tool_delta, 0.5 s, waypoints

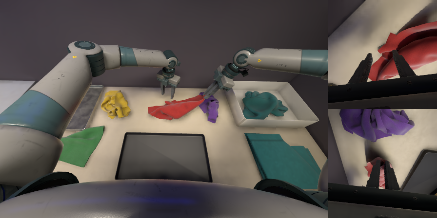R 248 525 455, -34 94 0, -3 -1 -100, 12. L 24 595 522, 0 100 0, 86 0 -51, 58. Base. Camera 684, 0 83 56, 100 0 0

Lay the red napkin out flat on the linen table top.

R500500500500500500494 L502501568500500482500 B500500500
